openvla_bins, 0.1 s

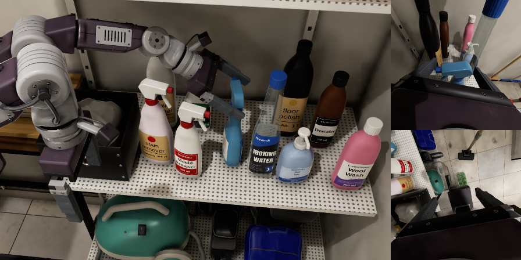R -200 102 709, 0 67 75, -10 74 -66, 110. L 117 -83 990, 82 46 35, -20 80 -57, 107. Camera 913, 0 -66 -75

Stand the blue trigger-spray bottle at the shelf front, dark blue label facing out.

128 128 128 128 128 128 255 128 128 128 128 128 128 247
